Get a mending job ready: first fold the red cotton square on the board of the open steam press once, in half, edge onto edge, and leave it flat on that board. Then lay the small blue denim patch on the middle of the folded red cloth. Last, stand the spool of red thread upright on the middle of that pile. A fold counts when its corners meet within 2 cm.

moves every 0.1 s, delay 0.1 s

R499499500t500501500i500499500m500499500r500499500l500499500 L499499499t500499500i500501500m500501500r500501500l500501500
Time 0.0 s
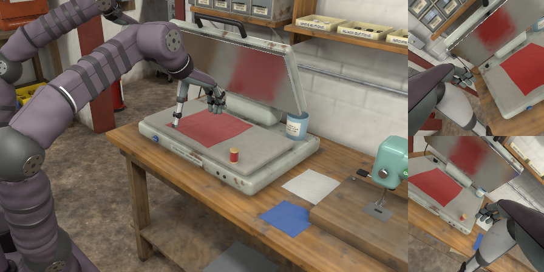C529 R493605465500600500571500570114t515476637i521609641m504609641r487610636l472611618e415584385 L435595572500600500429500430114t515524637i521391641m504391640r487390636l472389618e349588511

R501503507t500511502i500488500m500488500r500488500l501490503 L504504499t500489502i500512500m500512500r500512500l501510503
R504508518 L511510498
R508515533t500516502i500489500m500488500r500488500l500485501 L520520498t500484502i500512500m500512500r500512500l500515501
R511521546t500507500i500490500m500490500r500490500 L528528497t500493500i500510500m500510500r500510500
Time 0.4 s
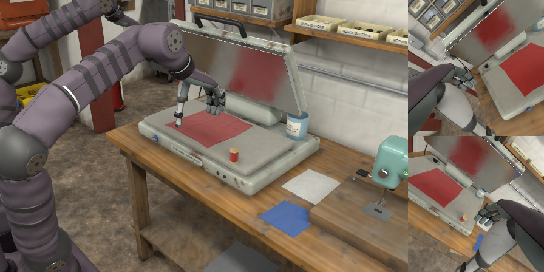C529 R494607470500600500571500570095t515488640i521597641m504597641r487598636l473599621e418584387 L438598572500600500429500430095t515512640i521403641m504403640r487402636l473401621e350588511

R513525555t500505500i500495500m500495500r500495500l500497499 L534533497t500495500i500505500m500505500r500505500l500503499
R515528559500501500500t500503500i500495500m500495500r500495500l500499500 L537536496500501500500t500497500i500505500m500505500r500505500l500501500
R515529561t500504501i500499500m500499500 L538537496t500495501i500502500m500501500
R515529562t500510501i500495500m500497500 L538537495t500490501i500505500m500503500
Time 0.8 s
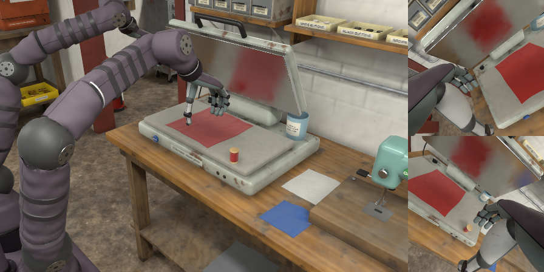C529 R500617491499600499572501570081t515495640i521590641m504591641r488590636l472593621e429585397 L452611571499600500428499430080t515504640i521410641m504410641r488410636l473407621e355589512

R514529563t500503500i500498500m500499500 L539537495t500497500i500502500m500501500
R515529563501501499500t500507500i500496500m500497500 L539537495t500503499i500499500
R515529562t500495499i500502500m500500499 L539538496i500498500
R516529562m500501500 L538538496
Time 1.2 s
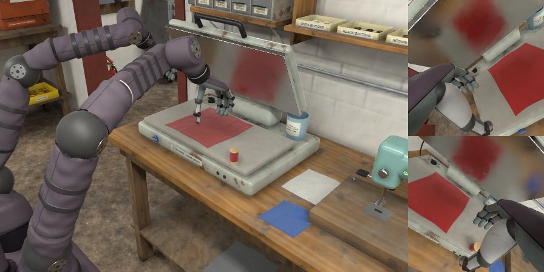C529 R504625509499600499572501569072t515501640i521587641m504588640r488590636l472593621e441589411 L463622570499600500428499430079t515505640i521411641m504411641r488410636l473407621e363592513

R515528561m500501500 L537536496500501499500
R514527558t500497500 L536535496
R512524550 L531530497
R509519540 L525524497
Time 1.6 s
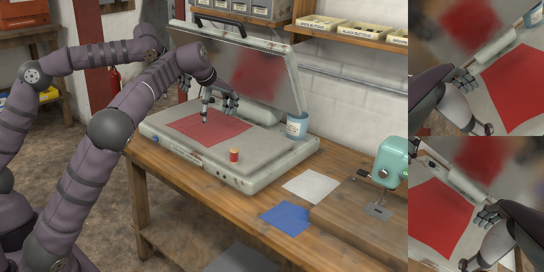C529 R509634528499600499572501569080t515494640i521590641m504590640r488590636l472593621e449595427 L475634569500600500428500431080t515506639i521411641m504411641r488410636l473407621e371596514

R506512526 L516515497
R502506514 L508507498
hold
hold
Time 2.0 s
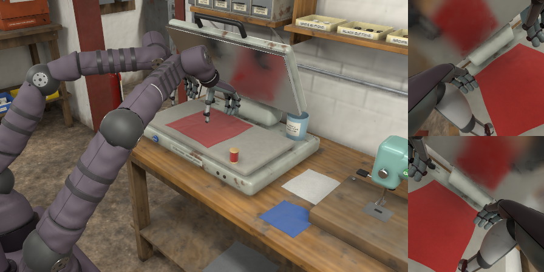C529 R511638535500600500572500569081t515494640i521590641m504589640r488590636l472593621e452598433 L479638569500600500428500431080t515506639i521411641m504411641r488410636l473407621e375598515

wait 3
R499498499 L498499499
R499497499
hold
hold
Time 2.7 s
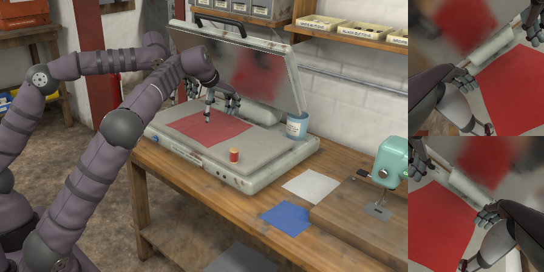C529 R511638535500600500572500569081t515494640i521590641m504589640r488590636l472593621e451598433 L479638569500600500428500431080t515506639i521411641m504411641r488410636l473407621e374598515

hold
R500501500 L500500500
R506509505 L506508505
R512519511 L512518511
R519529516 L519528516
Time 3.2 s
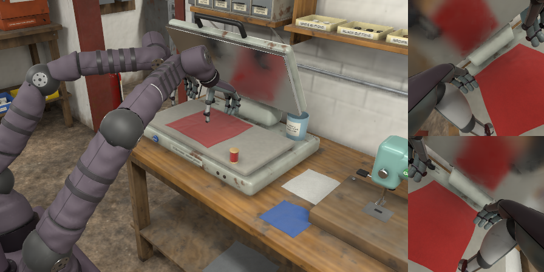C529 R512640536500600500572500569081t515494640i521590641m504589640r488590636l472593621e452600435 L481640570500600500428500431080t515506639i521411641m504411641r488410636l473407621e376600515

R521533518 L521533518
R518532515 L517531515501500500500
R512528511 L512528511
R507524506 L506524506
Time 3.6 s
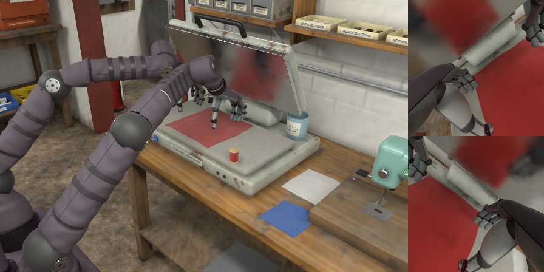C529 R518649541500600500572500569081t515494640i521590641m504589640r488590636l472593621e456605441 L486649575500600500428500431080t515506639i521411641m504411641r488410636l473407621e383606518

R503520504e507507502 L503520503
R501514502 L501514501
hold
hold
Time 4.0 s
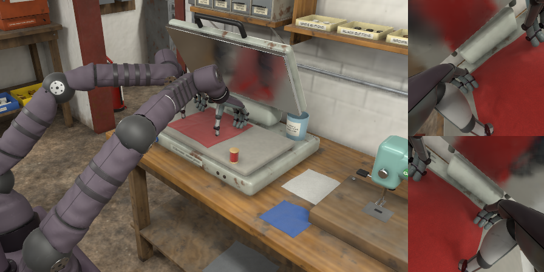C529 R520656543500600500572500569081t515494640i521590641m504589640r488590636l472593621e458606441 L488656576500600500428500431080t515506639i521411641m504411641r488410636l473407621e384606518

L499500500
hold
hold
R499500499 L499500499
R499502499 L499502499
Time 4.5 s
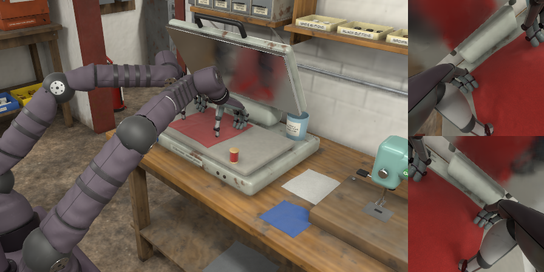C529 R520656543500600500572500569081t515494640i521590641m504589640r488590636l472593621e458606441 L488656576500600500428500431080t515506639i521411641m504411641r488410636l473407621e384606518

R499504499 L499504499
R500505499 L499505500
L499504500
R499502500
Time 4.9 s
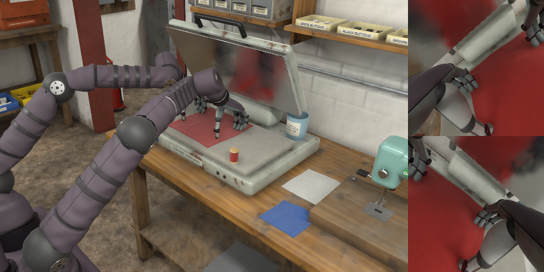C529 R520658543500600500572500569080t515494640i521590641m504589640r488590636l472593621e458606441 L488658576500600500427500431080t515506639i521411641m504411641r488410636l473407621e383606519

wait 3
R499502499 L499502499
R499503499t500501500 L499503499
R499504499m500501501 L499504499
hold
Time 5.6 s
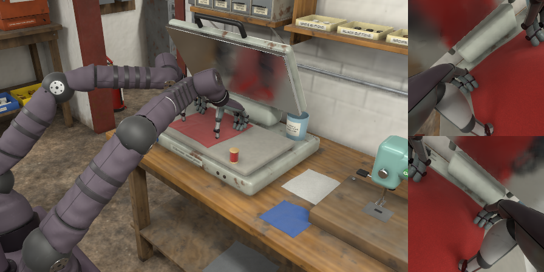C529 R520658543500600500572499569081t515494640i521590641m504589640r488590636l472593621e458606440 L488658576500600501428501431080t515506639i521411641m504411640r488410636l473407621e383606518

R499505500
hold
Ri500499500
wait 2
Rt500505500i500495500m500495500r500495500l500495500 Lt500495500i500505500m500505500r500505500l500505500
hold
Rt500505500i500495500r500495500l500495500 L499505500t500495500i500505500r500505500l500505500
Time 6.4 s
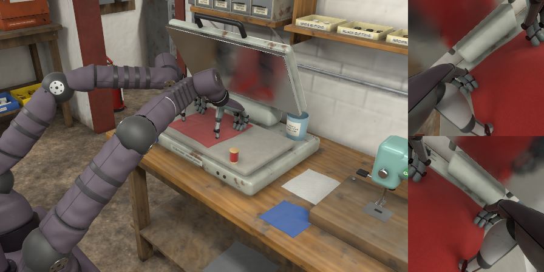C529 R520658543500600500572499569075t515496639i521586641m504586640r488586636l473589621e458606441 L488658576500600501428501431074t515503639i521414640m504414640r488414636l473411621e383606518

Rt500505500i500495500m500495500r500495500l500495500 Lt500495500i500505500m500505500r500505500l500505500
Rt500505500i500495500m500495500r500495500l500495500 Lt500495500i500505500m500505500r500505500l500505500
Rt500505500i500495500m500495500r500495500l500495500 Li500505500r500505500l500505500
Rt500504500i500495500m500495500r500495500l500495500 Lt500496500i500505500m500505500r500505500l500505500
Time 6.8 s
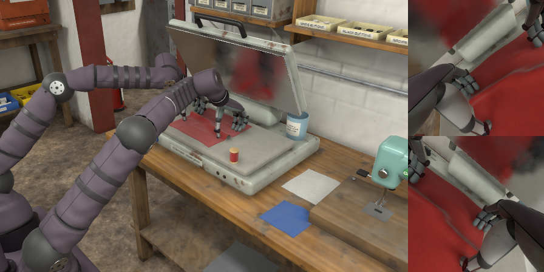C529 R520658543500600500572500569066t515500639i521581640m504580640r488581636l473583621e458607441 L488658576500600500428500431065t515499639i521419640m504419640r488419636l473417621e383606519

Rt500504500i500495500m500495500r500495500l500495500 Lt500496500i500505500m500504500r500505500l500505500
Rt500504500i500495500m500495500r500495500l500495500 Li500505500m500504500r500505500l500505500
Rt500504500i500496500m500496500r500495500l500495500 Lt500496500i500505500m500504500r500505500l500505500
Rt500504500i500496500m500496500r500495500l500495500 Lt500496500i500505500m500504500r500505500l500505500
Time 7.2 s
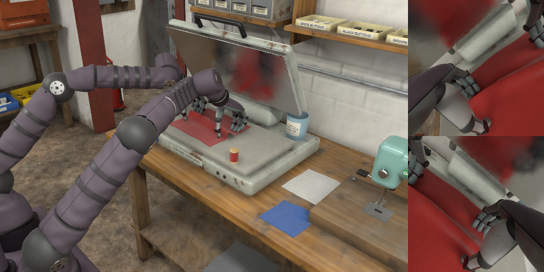C529 R520658543500600500572500569056t515504639i521576640m504575640r488574636l473577621e458607441 L488658576500600500428500431056t515495639i521424640m504424640r488425636l473423621e384606519

Rt500504500i500496500m500496500r500495500l500495500 Li500504500m500504500r500505500l500505500
Rt500505500i500496500m500496500r500495500l500495500 Lt500496500i500504500m500504500r500505500l500505500
Rt500505500i500496500m500496500r500495500l500495500 Lt500496500i500504500m500504500r500505500l500505500
Rt500505500i500496500m500496500r500495500l500495500 Li500504500m500504500r500505500l500505500
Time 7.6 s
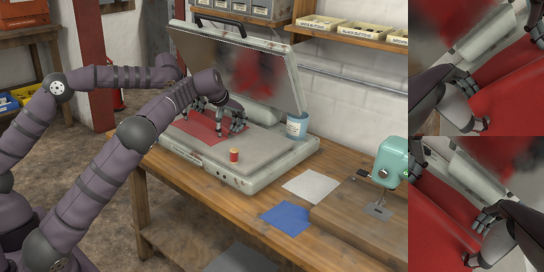C529 R520658543500600500572500569047t515509639i521571640m504570640r488568636l473571621e458607441 L488658576500600500428500431046t515491639i521429640m504429640r488432636l473429621e384607519

Rt500505500i500496500m500496500r500495500l500495500 L500504500t500496500i500504500m500504500r500505500l500505500
Rt500505500i500496500m500496500r500495500l500495500 Lt500495500i500504500m500504500r500505500l500505500
Rt500505500m500496500r500495500l500495500 L500505500i500504501m500504501r500505500l500505500
Rt500506500i500497500m500496500r500495500l500495500 Lt501495501i500503501m500504501r500505500l500505500
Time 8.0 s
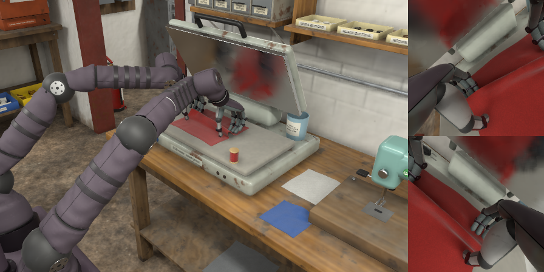C529 R520658543500600500572500569039t515512639i521566640m504565640r488562636l473564621e458607441 L488658576500600500428500431038t514487639i521434640m504434640r488438636l473436621e384607519

Ri500497501m500496501r500495500l500495500 Lt501495500i500504500m500504500r500505500l500505500
Rt500506501i500497501m500496501r500495500l500495500 Lt501495500i500505500m500505500r500505500l500505500
Rt500505500i500496500m500496500r500495500l500495500 Lt501494500i500505500m500505500r500505500l500505500
Rt500506500i500496500m500495500r500495500l500495500 Lt500494500i500504500m500504500r500505500l500505500
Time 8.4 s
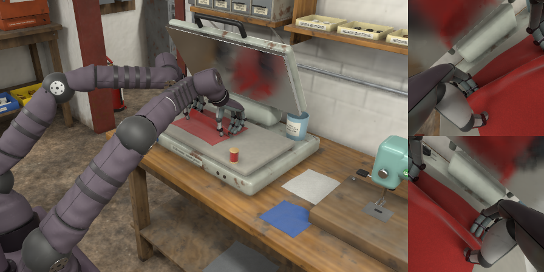C529 R520658543500600500572500569028t514517640i521561640m504559641r488555636l473557621e458607441 L488658576500600500428500431027t515483639i521441640m504441640r488445636l473443621e384607519

Rt500506500i500495500m500495500r500495500l500495500 Lt500495500i500504500m500505500r500505500l500505500
Rt501506500m500495500r500495500l500495500 Lt500495500i500504500m500505500r500505500l500505500
Rt501505500i500496500m500495500r500495500l500495500 Lt500495500i500504500r500505500l500505500
Rt501506500i500496500m500495500r500495500l500495500 Lt500495500i500504500m500504500r500505500l500505500
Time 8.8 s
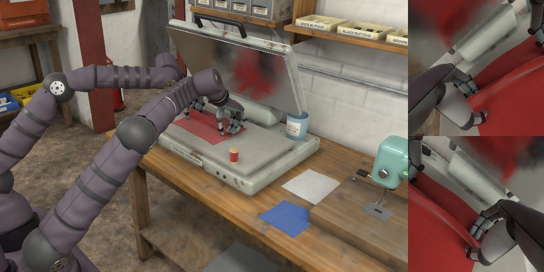C529 R520658543500600500572500569018t515522639i521556640m504553640r488549636l473552621e458607441 L488658576500600500428500431018t514479639i521445640m504446640r488451636l473448621e384607519

Rt500505500i500496500m500495500r500495500l500495500 Lt501495500i500504500m500504500r500505500l500505500
Rt500505500i500496500m500495500r500495500l500495500 Lt501495500i500504500m500504500r500505500l500505500
Rt500505500i500496500m500495500 Lt501495500i500504500m500504500r500504500l500504500
Rt500505500i500496500m500495500 Lt500495500i500504500m500504500
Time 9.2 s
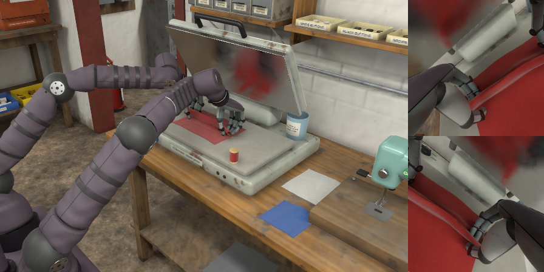C529 R520658543500600500572500569007t515527639i521551640m504547640r488543636l473546621e458607441 L488658576500600500428500431009t515475639i521450640m504451640r488457636l473454621e384607519

Rt500505500i500496500m500495500 Lt500495500i500504500m500504500
Rt500505500i500496500 Lt500495500i500504500m500504500
Rt500505500i500496500 Lt500495500i500504500m500504500
Ri500496501 Lt501500500i500504500m500504500
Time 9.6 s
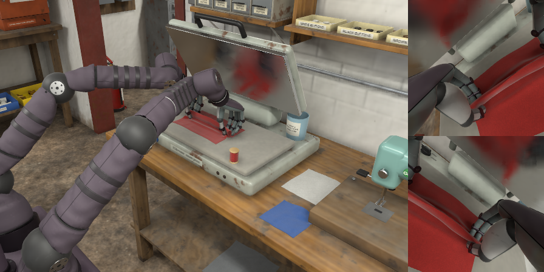C529 R520658543500600500572500569000t515530639i521546640m504543641r488543636l473545621e458607441 L488658576500600500428500431002t515472640i521455640m504455640r488458636l473455621e384607519

Rt501500500i500496500 Lt501495500i500501500m500501500
Rt501505499i500499499m500498499 Lt501487497i499504497m500502498
R499505499t501513497i499496497m500496498 Lt502479495i499508496m500504498
Rt502521494i499492496m500494497 Lt502479493i499509495m500505497
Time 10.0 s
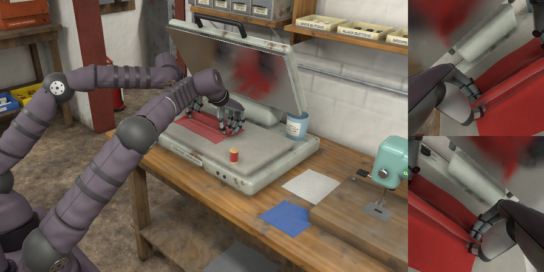C529 R520658543500600500572500569000t515530639i521545640m504543641r488543636l473545621e458607441 L488658576500600500428500431000t515469639i521456640m504456640r488458636l473455621e384607519

Rt502522493i499490495 L499505500
R500505500 Lt502480494
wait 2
Rm501494497 Li497511496
Lm501505498
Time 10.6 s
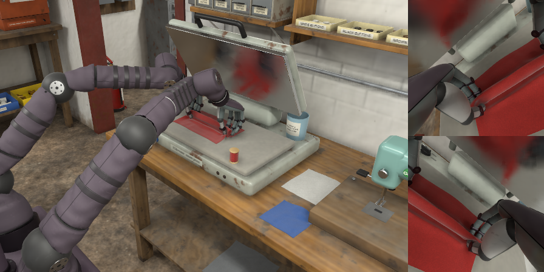C529 R520658543500600500572500569000t515532639i522545640m504542641r488543636l473545621e458607441 L488658576500600500428500431000t515468639i522455640m504457640r488458636l473455621e384606519

hold
hold
Li499511495m500505498
R499503499 L499503500
R499494499502501498500 L498494500502500498500
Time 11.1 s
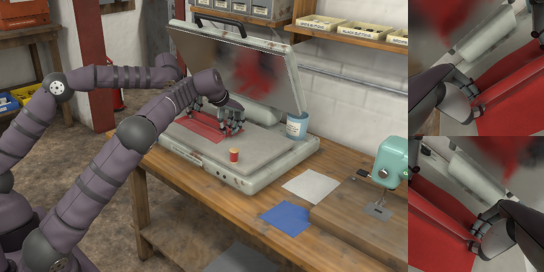C529 R520658543500600500572500569000t515532639i522545640m504543641r488543636l473545621e458607441 L488658576500600500428501431000t515469640i521456641m504457640r488458636l473455621e384606519

R499483499505501494500 L498482499505500495500t502479493i498511495m500505497
R499469499509500490500 L498469499509500491500
R499458499513500487500 L499458499512500487500m500506497
R500459500514500485500 L500459501514500485500i498512494
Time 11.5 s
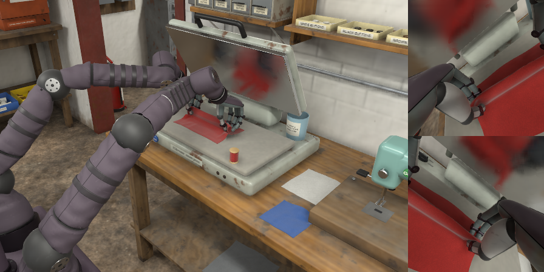C529 R520648543511599510572485568000t516533639i522545640m504543641r488543636l473545621e455602436 L489648577510599510428514432000t515468640i521455641m503458640r488458636l473455621e379601516

R502464503515500484500 L502463503515500484500
R503469504515500484500 L503468504515500484500
R504473504514500485500 L504472503514500485500
R502477503512500487500 L503478503512500487500
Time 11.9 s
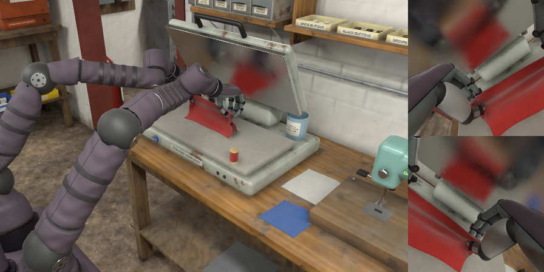C529 R522639545526594524568465564000t516533639i522545640m504543641r488543636l473545621e450596429 L490639579525594525432535435000t515468640i523455641m503458640r488458636l473455621e373595509

R501483502510499490500 L502484502509500490500
L500491501
L500495500
hold
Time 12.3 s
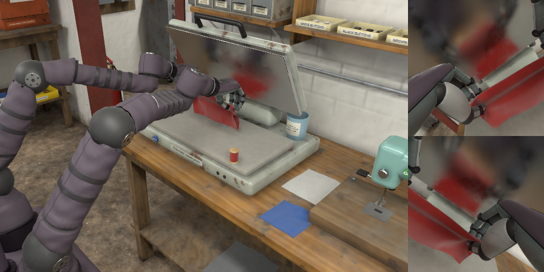C529 R523634546534589532564454561000t516533639i522545640m504543641r488543636l473545621e448594427 L492635580533589532436546438000t515468640i523455641m503458640r488458636l473455621e371592505

L499498500501500499500
L499499499
hold
hold
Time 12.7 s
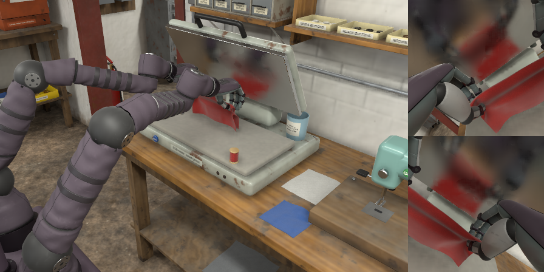C529 R523635546534589532564453561000t516533639i522545640m504543641r488543636l473545621e448594427 L492634580533588533436547439000t515468640i523455641m503458640r488458636l473455621e371592504

hold
hold
hold
hold
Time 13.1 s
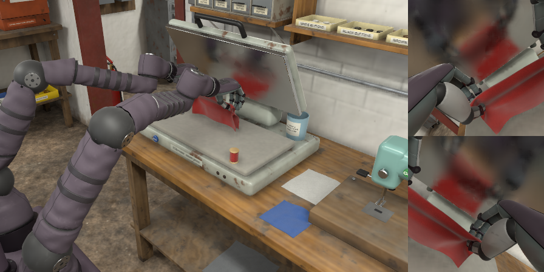C529 R523635546534589532564453561000t516533639i522545640m504543641r488543636l473545621e448594427 L492634580533588533436547439000t515468640i523455641m503458640r488458636l473455621e371592504

hold
hold
hold
hold
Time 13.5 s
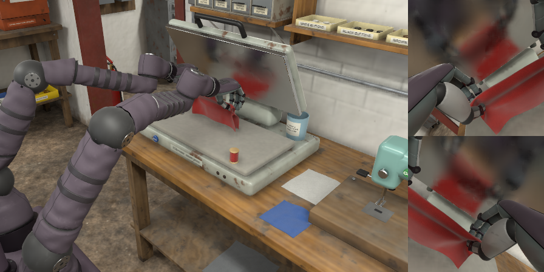C529 R523635546534589532564453561000t516533639i522545640m504543641r488543636l473545621e448594427 L492634580533588533436547439000t515468640i523455641m503458640r488458636l473455621e371592504

R499509499502500498500 L499509500501500498500
R498518498503500496500 L498518499502501497500e503499491
R495524495504500496500 L495524496503501496500e498497493
R492523493504500496500 L491525492503501496500e489496503
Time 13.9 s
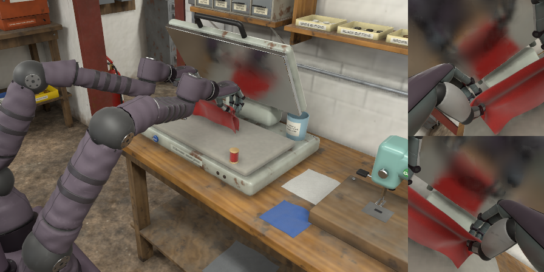C529 R523639546537587534563450560000t516533639i522545640m504543641r488543636l473545621e448594425 L492638580536587535437550440000t515468640i523455641m503458640r488458636l473455621e372592502

R489521490504500496500 L487524489503500496500e481496515
R485521487504500496500 L484523486503500496500
R481522483504500496500 L481522483504501495500
R478522480505500496500 L478520479504501494500
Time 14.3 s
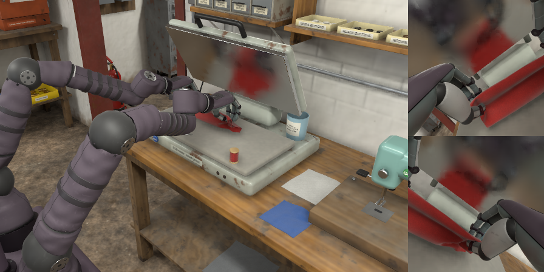C529 R519646542541583538561445557000t516533639i522545640m504543641r488543636l473545621e450594420 L487646576539584538439555442000t515468640i523455641m503458640r488458636l473455621e364590507

R476520478505499495500 L476519477504501494500
R475519477505499495500 L475517476504501495500
R474516476504499496500 L475516476504500496500
R476514478503500497500 L477513478503500496500
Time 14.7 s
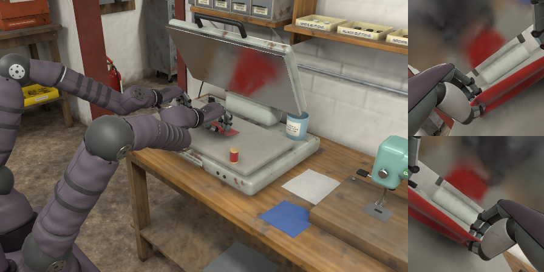C529 R512652535545578542557438554000t516533639i522545640m504543641r488543636l473545621e449593412 L480652569544579542443561445000t515468640i523455641m503458640r488458636l473455621e356589511

R479511481502500497500 L480510481503500497500
R487507488t501514495i498494496m500497497r500503500l500503500 L486506488t501484495i497508496m501502498r500497500l500497500
R493502495501500499500t500503498i499504499m500507499r500509500l500506500 L493502494t500496498i498497499m501492500r500491500l500491500
R499498500t500493500i499512500m500516500r500511500l500517500 L499499499t500506500i500487500m501488500r500489499l500486500
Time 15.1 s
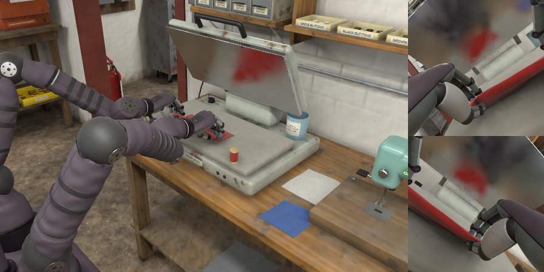C529 R507655531547576544555435553000t515534639i522547640m504544640r488546636l473548621e447592409 L475655564547577544444564447000t515467639i521454641m504456640r488455636l473452621e352588511

R501497501t500490501i499513501m500513500r500514500l500513500 L501497501t500509500i500486499m501487500r500485500l500489500
R502496502t500489502m500511501r500510500l500509500 L502496502t500511501i500488500m500488501r500490500l500493500
R501496502t499495501i500504500m500504500l500504500 L502496502t500505501i499495500m500493501l500495500
Rt500499500l500502500 Lt500501500i500499500r500498500l500496500
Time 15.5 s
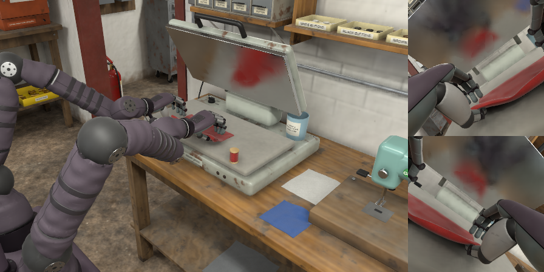C529 R508654531547576544555435552021t515524640i521560641m504559641r488560636l473561621e447592409 L476654564546577544444564447021t515476640i521440640m504441641r488440636l473440621e352588511

Li500501500
R500498500
hold
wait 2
R491499491t500495500i500505500m500505500r500505500l500505500 L490499492t500505500i500495500m500495499r500495500l500495500
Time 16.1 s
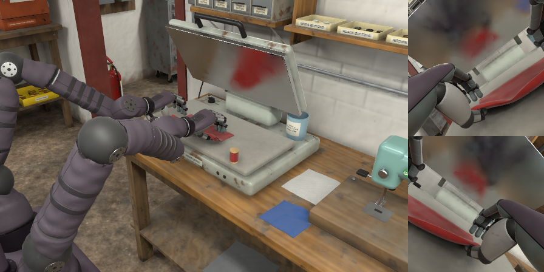C529 R508654532547576544556435552021t515524640i521560640m504560640r488560636l473563621e447592409 L476654565546577544444564447020t515476639i521441640m504440641r488440636l473437621e352588511

R482499483500499500500 L482498483
R473496475499499501500 L473496475m500496500
R471492472498499502500t500495500i500505500m500505500r500505500l500505500 L471492472499500501500t500505500i500495500m500495500r500495500l500495500
R474482475495500506500t500489500i500511500m500511500r500511500l500511500 L474482476495500505500t500514500i500487500m500487500r500488500l500488500
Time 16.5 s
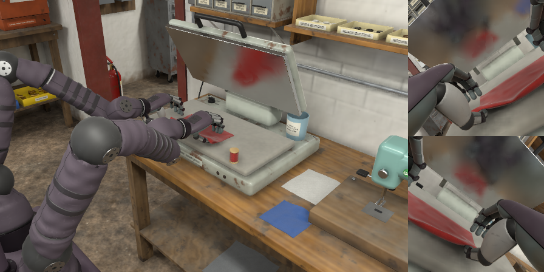C529 R502653526546577544555436553030t515520639i521565640m504565640r488565636l473568621e441589404 L470653559547577544444564447030t515480639i521436640m504435640r488435636l473432621e345586509

R479471479491500509500 L478471481492500509500t500513500m500488500r500488500
R485465484490500511500 L483465487490500511500l500491500
R491466486489499510500t500497500 L486465491490500511500
R496469487490498510500 L489468493490501510500r500499500
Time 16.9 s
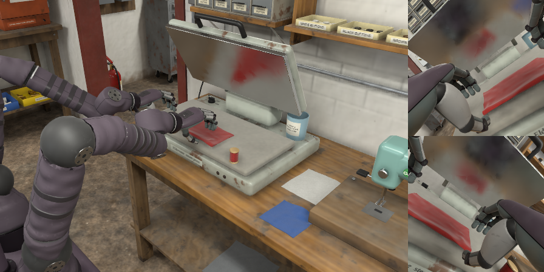C529 R496645519539584537561446558051t515509640i521575640m504575640r488576636l472578621e431585397 L463645553539584538439554442055t515493639i521423640m504423640r487422636l473420621e336584505

R500472485490497509500 L489469495491501510500
R506477480491495509500 L487472498491502510500
R513482475490493508500 L484473501492502510500
R519486471490491507500 L482476504492503510500
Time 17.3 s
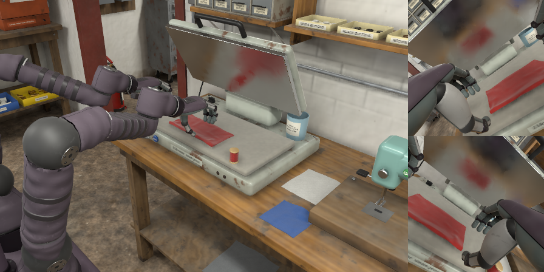C529 R496637513529591529564460566052t515508640i521575640m504575640r487576636l472578621e427585394 L459636552530591528433541438056t515494639i521423640m504423640r487422636l473419621e332583503

R524490466490489506500 L480479507492504510500
R529494462491488506500 L479481509492504510500
R534498458492486506500 L477482511493505509500
R538500456492485506500 L476483513493505509500
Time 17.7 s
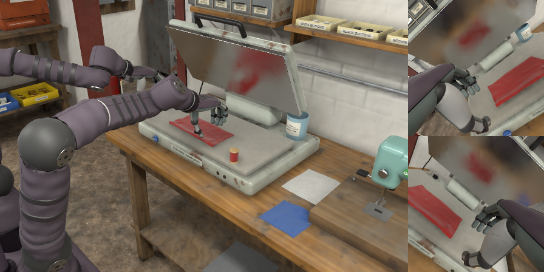C529 R505634502519596521558472576052t515508640i521575640m504575640r488576636l472578621e427585393 L452629554521596518427528437056t515494639i521423640m504423640r487422636l473419621e331583503

R541501454491484505500 L475483514493505509500
R542501453491483505500 L474483516493505510500
R544503453491482505500 L475483515493505510500
R545506452492482505500 L476484514493505509500
